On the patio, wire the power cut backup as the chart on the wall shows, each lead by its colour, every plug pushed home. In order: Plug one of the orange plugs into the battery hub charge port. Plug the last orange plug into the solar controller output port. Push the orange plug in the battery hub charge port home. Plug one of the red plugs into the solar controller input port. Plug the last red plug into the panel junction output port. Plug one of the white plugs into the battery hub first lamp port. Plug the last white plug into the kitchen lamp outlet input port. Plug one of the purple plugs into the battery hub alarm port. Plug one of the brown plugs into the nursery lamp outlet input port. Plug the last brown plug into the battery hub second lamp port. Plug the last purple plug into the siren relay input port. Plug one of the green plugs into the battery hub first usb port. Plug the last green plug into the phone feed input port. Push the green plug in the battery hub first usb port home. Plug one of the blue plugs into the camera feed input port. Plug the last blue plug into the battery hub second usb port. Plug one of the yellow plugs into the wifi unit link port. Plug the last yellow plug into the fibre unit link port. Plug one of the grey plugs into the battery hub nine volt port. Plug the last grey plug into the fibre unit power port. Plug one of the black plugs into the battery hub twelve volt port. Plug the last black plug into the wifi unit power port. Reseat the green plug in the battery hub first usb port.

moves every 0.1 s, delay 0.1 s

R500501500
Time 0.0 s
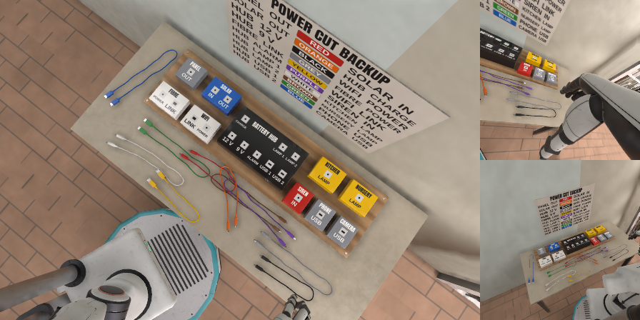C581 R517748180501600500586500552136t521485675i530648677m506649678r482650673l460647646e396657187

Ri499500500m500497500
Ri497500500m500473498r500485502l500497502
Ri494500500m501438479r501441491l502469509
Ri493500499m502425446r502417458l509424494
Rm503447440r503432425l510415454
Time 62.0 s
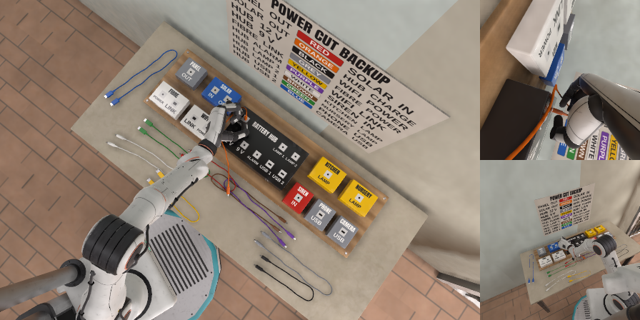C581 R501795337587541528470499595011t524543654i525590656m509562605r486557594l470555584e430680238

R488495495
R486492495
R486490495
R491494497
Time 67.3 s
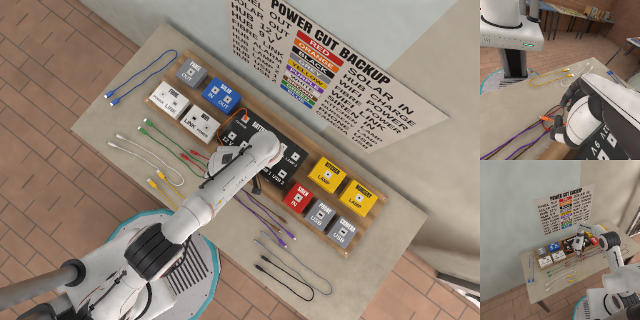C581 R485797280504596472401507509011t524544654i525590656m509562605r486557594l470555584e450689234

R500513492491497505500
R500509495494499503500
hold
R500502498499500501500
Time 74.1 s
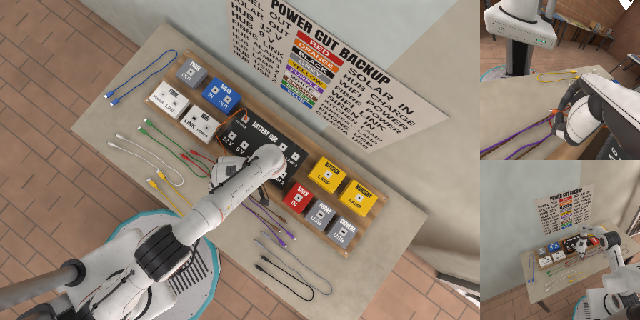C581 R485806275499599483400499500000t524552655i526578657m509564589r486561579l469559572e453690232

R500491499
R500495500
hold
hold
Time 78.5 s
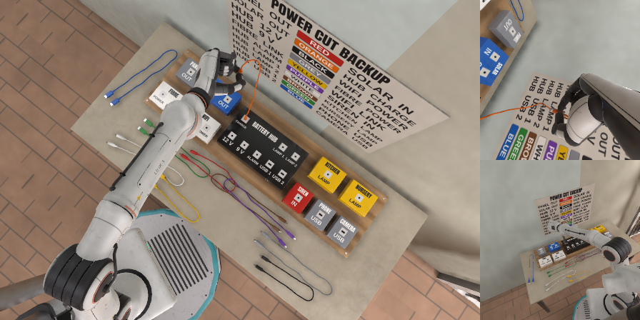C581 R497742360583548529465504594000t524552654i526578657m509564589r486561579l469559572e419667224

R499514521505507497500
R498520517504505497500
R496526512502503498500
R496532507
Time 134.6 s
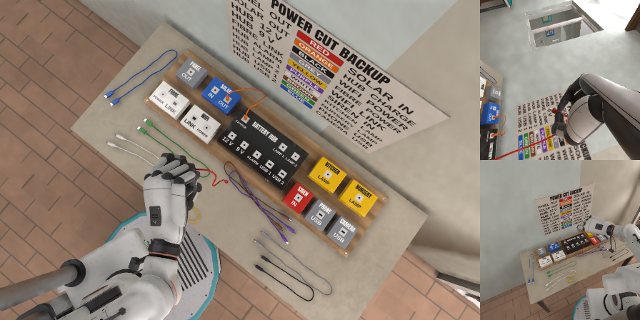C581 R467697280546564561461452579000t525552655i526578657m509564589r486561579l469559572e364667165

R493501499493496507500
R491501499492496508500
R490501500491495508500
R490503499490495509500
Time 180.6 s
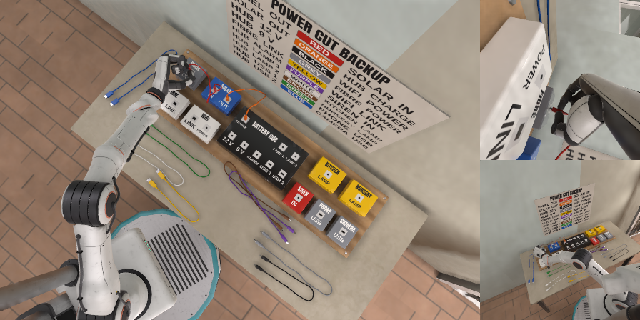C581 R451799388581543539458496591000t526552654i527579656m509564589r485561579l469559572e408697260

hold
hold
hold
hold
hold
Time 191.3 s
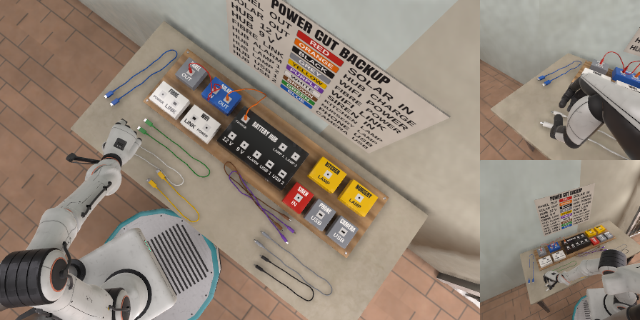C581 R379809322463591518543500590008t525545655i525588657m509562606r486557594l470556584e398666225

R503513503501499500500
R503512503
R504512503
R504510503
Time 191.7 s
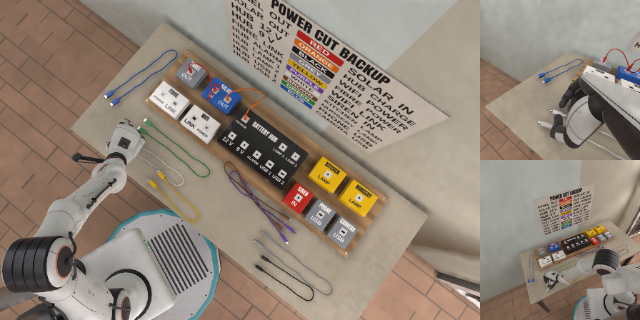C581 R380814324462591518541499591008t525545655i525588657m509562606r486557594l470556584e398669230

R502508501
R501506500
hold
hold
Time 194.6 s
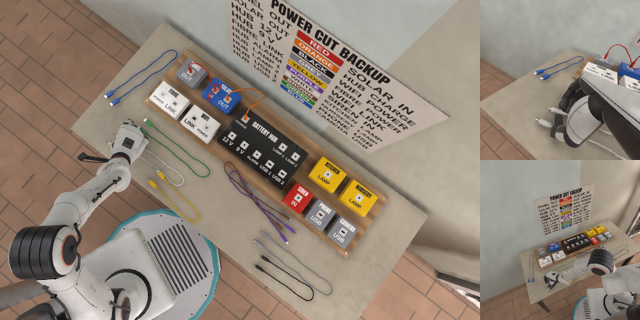C581 R382819325462591518541499591006t524547655i525586657m509562606r486557594l470556584e399672235

Rt500503500i500495500
Rt500502500i501495500
Rt500503500i501495500
Rt500503500i500498500
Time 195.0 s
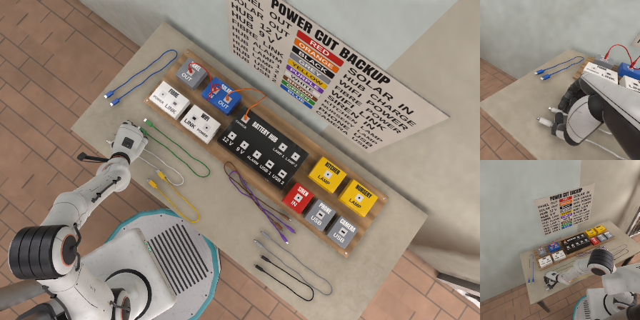C581 R381819325462591518541499591000t524551655i526580657m509562606r486557594l470556584e399672235

R500502499t500501499i500498499m499500499r500500499
Rt501504497i501495497m500500496r500501497l501500497
Rt501507497i502492496m500499495r500500496
Ri501493497m500500495r500500496l501501496
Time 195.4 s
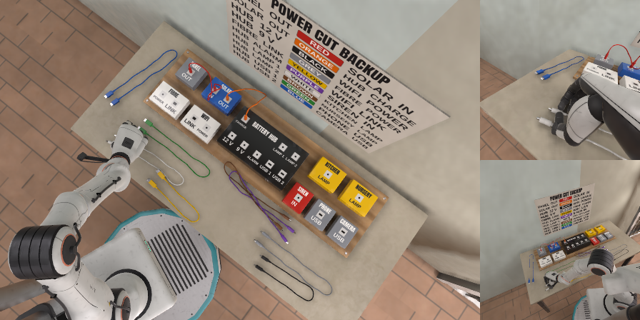C581 R381819325462591518541499591000t525552654i526579656m509562603r486557592l470556583e398672235

Rm500500495r500500496l501501496
R500502500m500500496r500500496
Ri501493497m500500496r500501496l500501497
Rm500500496r500501496l500500497
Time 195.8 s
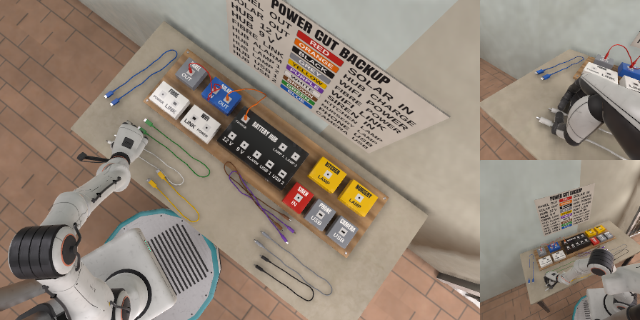C581 R381819325462591518541499591000t525552654i526578656m509562597r486557587l471557578e399672235

Rm500500496r500501496l500501497
Rm500500496r500501496l500501497
R499502500
Rm500501497r499502498l500501498
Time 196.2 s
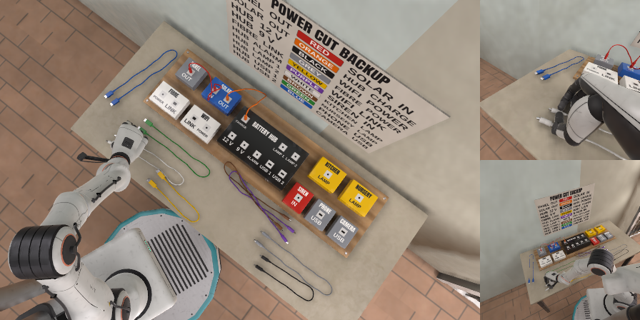C581 R381819325462591518541499591000t525552654i526578657m509562592r486558582l470558574e399672235

hold
Rm500502498r499502498l500501499
hold
R500501499
hold
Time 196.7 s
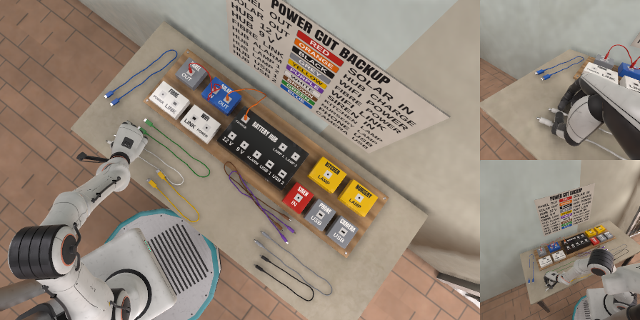C581 R381819325462591518541499591000t524552654i526578657m509564589r485561580l469560572e398672235

hold
hold
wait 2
R500499500
R500497500t501508496i502492496
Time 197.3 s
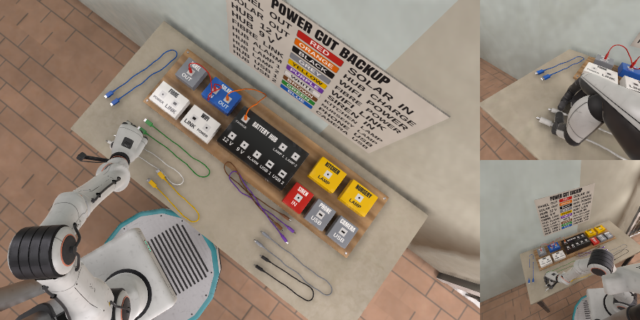C581 R381819325462591518541499591000t524552655i526578657m509564589r485561580l469560572e398672235

R501495499t501509496
R501493499
R500491499
R500490499500499500500
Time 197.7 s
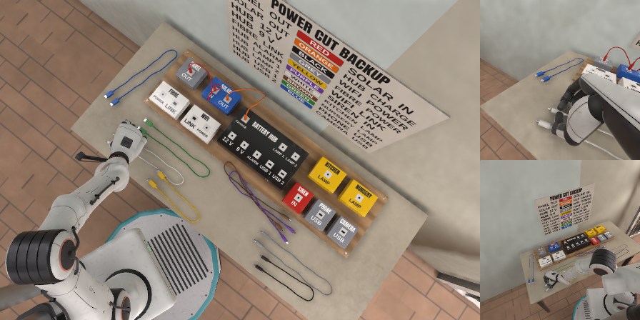C581 R381816325462591518541499591000t525553655i527578657m509564589r485561580l469560572e399670233

R500488499
R500487500
R500487500
R500488500
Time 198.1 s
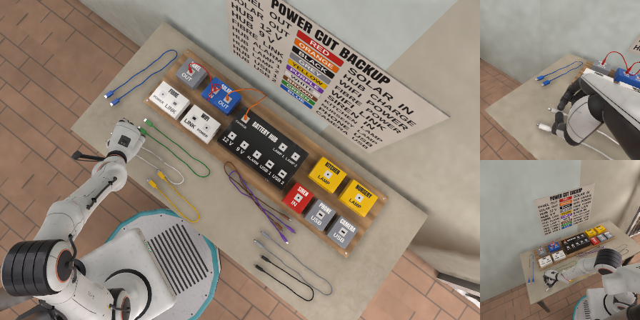C581 R381810325462591518541499591000t525553655i527578657m509564589r485561580l469560572e399668228

R500490499
R500492499
R500496500
hold
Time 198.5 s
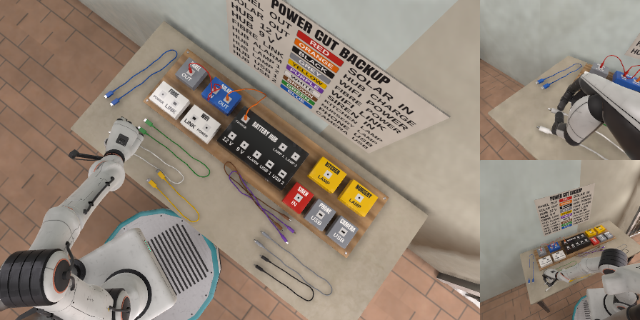C581 R381805325462591518541499591000t525553655i527578657m509564589r485561580l469560572e399665224

hold
R501501499
hold
hold
R502497499501500499500
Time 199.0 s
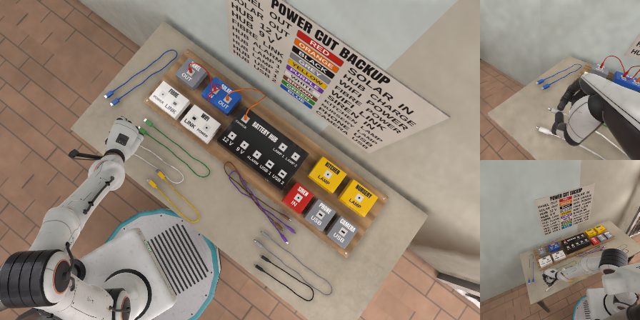C581 R381805325462591518541499591000t525553655i527578657m509564589r485561580l469560572e399665223

R505492499502499498500
R510484498504497496500
R514477498506496495500
R517472497507495493500
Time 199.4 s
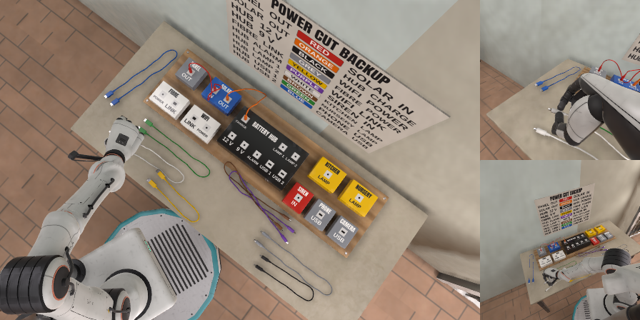C581 R383801325465591520539495592000t525553655i527578657m509564589r485561580l469560572e400664220

R518471496507495493500
R519469496508495492500
R520469497508496492500
R521473496507497491500
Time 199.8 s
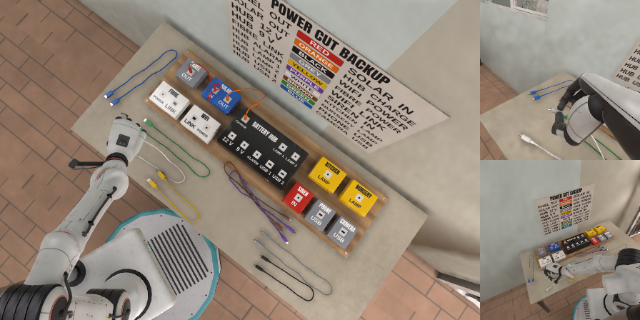C581 R392788324473592529530480593000t525553655i527578657m509564589r485561580l469560572e402659207

R523478495506497491500
R526482493506497490500
R529485492506497489500
R532486491505497488500
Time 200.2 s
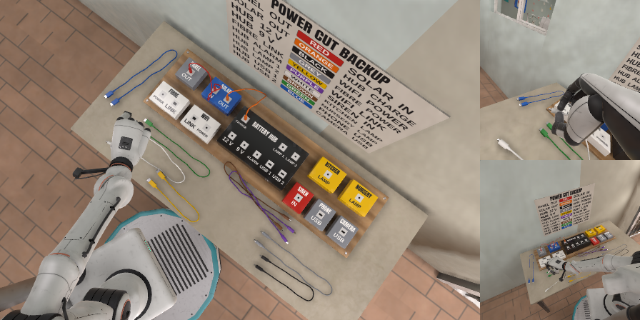C581 R402777322485592537522467592000t525553655i527578657m509564589r485561580l469560572e402657196

R534486492504497488500
R533486492504498488500
R532487492504499487500
R532486492504499486500
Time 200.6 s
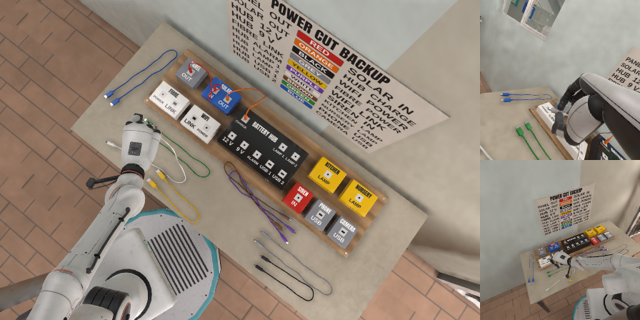C581 R417770319499590543511457590000t525553655i527578657m509564589r485561580l469560572e402657189

R533485493503498487500
R533486493503498487500
R533486493503499486500
R532488493502500486500
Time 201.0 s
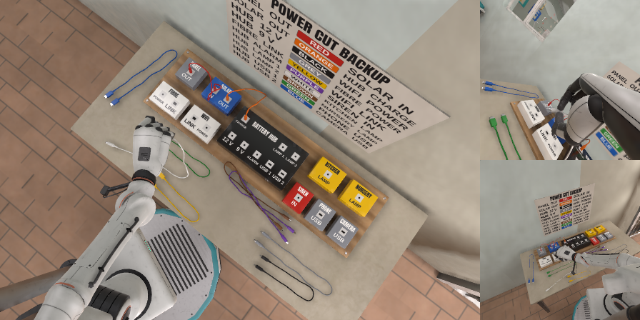C581 R432763317515586549499451587000t525553655i527578657m509564589r485561580l469560572e401657184

R533490494501500487500
R533494495501499488500
R532497496500499488500
R535501497499500488500
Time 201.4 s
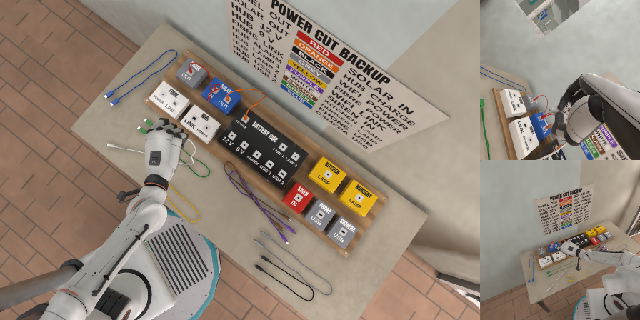C581 R447758314531580551488450586000t525553655i527578657m509564589r485561580l469560572e400657182

R537503499498500489500
R537505499497500489500
R536505498497500489500
R536505497497499489500
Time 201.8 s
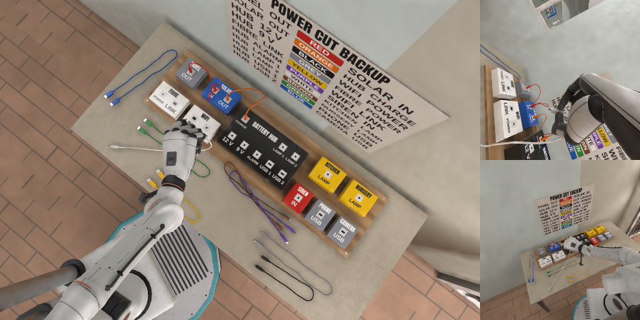C581 R463759314543575550479455587000t525553655i527578657m509564589r485561580l469560572e403657188

R536504498498499489500
R537505499497499489500
R537505499497499489500
R538504498497498489500
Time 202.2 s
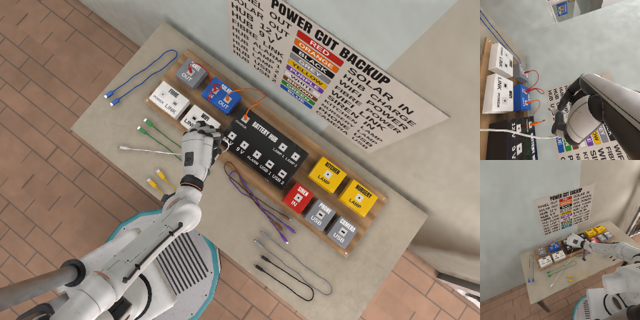C581 R479760313554569548470463588000t525553655i527578657m509564589r485561580l469560572e409657194

R538504497497498489500
R538504498497498489500
R538506499497498489500
R536508499497497490500
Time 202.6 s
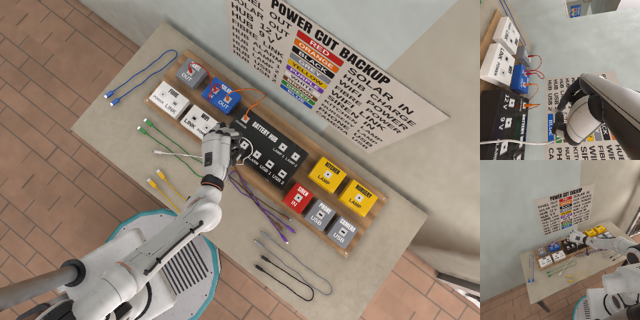C581 R497761312563562547462473588000t525553655i527578657m509564589r485561580l469560572e417659200

R535511499497497490500
R534514499497497490500
R533516499497497491500
R532516499497497492500
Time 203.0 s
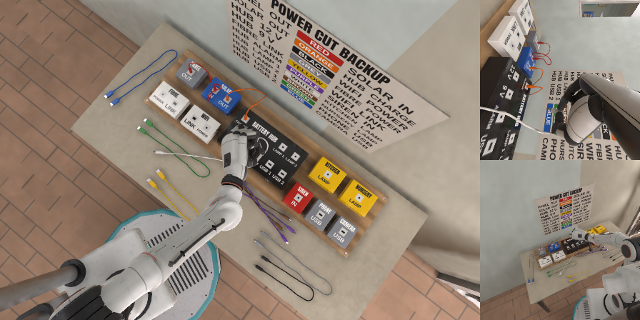C581 R513765312570554547454483587000t525553655i527578657m509564589r485561580l469560572e427663206

R531516498497497492500
R529518498497497492500
R528519499498498493500
R524522500498499496500
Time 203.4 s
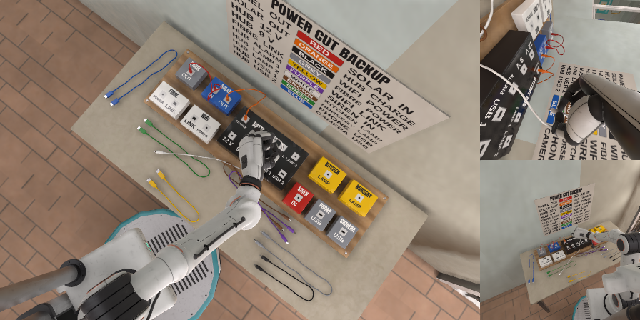C581 R527771312573548549448493585000t525553655i527578657m509564589r485561580l469560572e438669211

R519521499499499498500
R512517500
R507512500
R503506500
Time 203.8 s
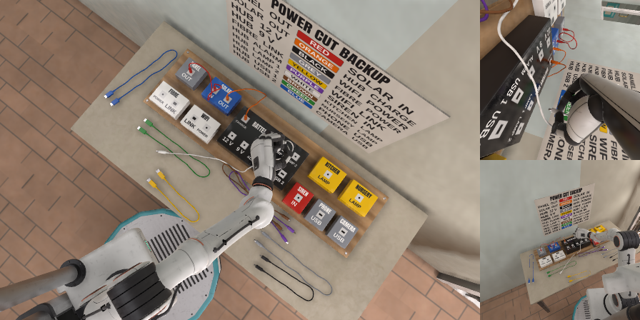C581 R536780312574546549446497584000t525553655i527578657m509564589r485561580l469560572e447675215

hold
R499501499
hold
hold
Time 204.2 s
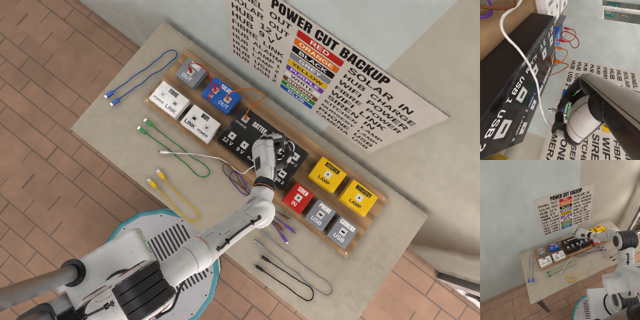C581 R536781312574546549446497584000t525553655i527578657m509564589r485561580l469560572e448676215

hold
R500502500500500499500
R500504500
R500507500
R500508500
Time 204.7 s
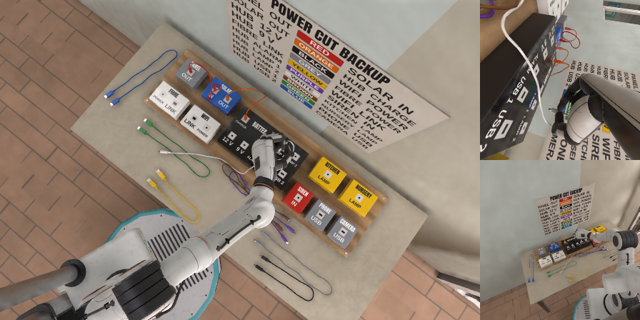C581 R536782313575545549446498584000t525553655i527578657m509564589r485561580l469560572e448676215

R500510500501500499500
R499511500
R500513499
R500512500500500499500
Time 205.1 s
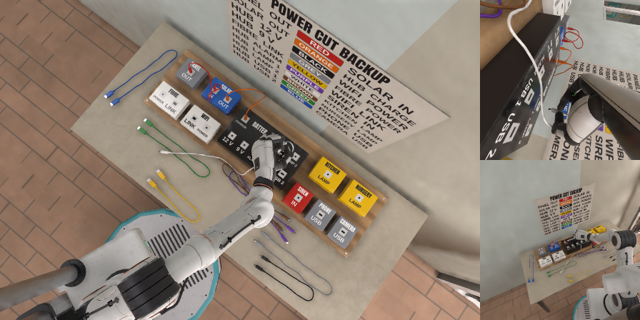C581 R537786313575544549446497584000t525553655i527578657m509564589r485561580l469560572e450678217

R500511500
R499510500
R500507500
R500505500
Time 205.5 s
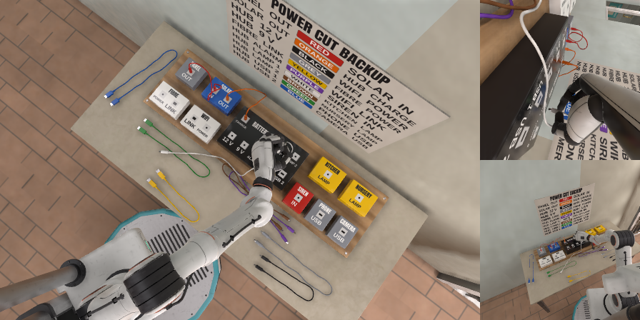C581 R537790313575544549446498584000t525553655i527578657m509564589r485561580l469560572e452680218

hold
hold
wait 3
R499502499
R499503498
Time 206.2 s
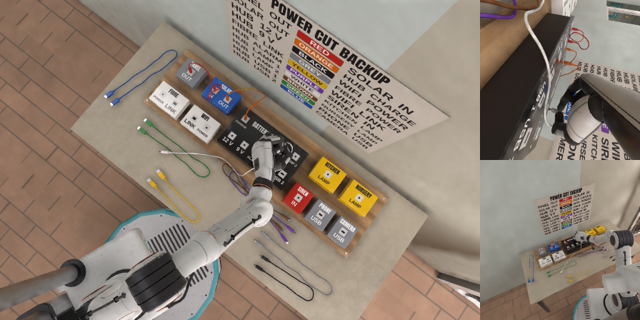C581 R537791313575544549446498584000t525553655i527578657m509564589r485561580l469560572e452681219

R499503498
R499502498
R499502499
R499502499
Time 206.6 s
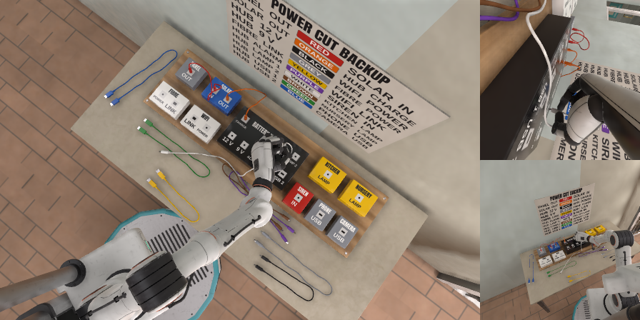C581 R536792313575544549446498584000t525553655i527578657m509564589r485561580l469560572e453681219

R499502500
R500502500
R500502500
R500502500
